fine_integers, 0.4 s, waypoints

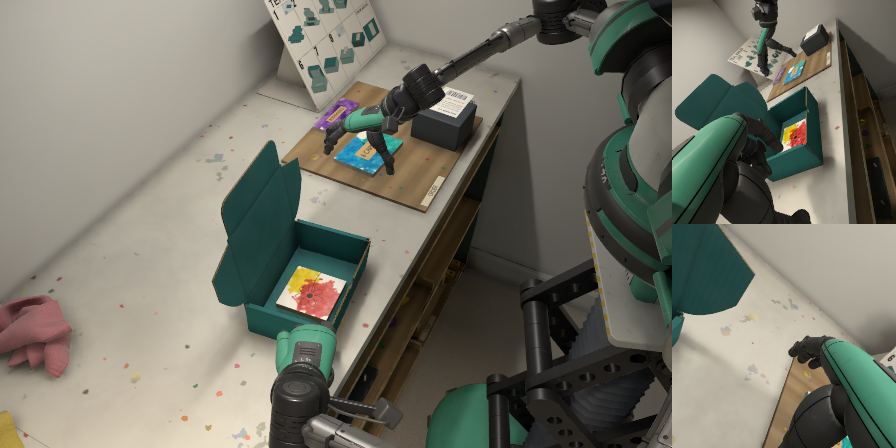R 467 -285 134, 2 0 -100, 95 -30 2, 96, tips 15 -21 118, 21 115 119, 4 116 120, -13 116 117, -28 113 96. L 455 212 151, 4 -32 -95, -7 94 -32, 45, tips 15 -6 122, 15 -88 122, 6 -44 74, -10 -40 66, -22 -39 60. Base. Camera 373 690 906, 10 -71 -70, -99 -16 2
46750,-28466,13436,25179,18543,197,9600,1519,-2143,11797,2095,11454,11892,410,11572,12002,-1285,11578,11673,-2827,11259,9637,45477,21241,15108,-1244,30724,-5022,4494,1497,-572,12196,1497,-8780,12246,605,-4351,7403,-950,-4045,6597,-2165,-3940,5990,0,0,0

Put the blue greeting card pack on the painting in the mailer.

45521,-44872,13346,25836,17648,198,9600,1529,-2164,11798,2116,11511,11924,389,11514,12051,-1280,11542,11687,-2774,11231,9625,45499,21248,15093,-1245,30726,-5013,4450,1461,-532,12143,1493,-8765,12275,604,-4352,7412,-950,-4046,6606,-2154,-3940,5997,12,6,0
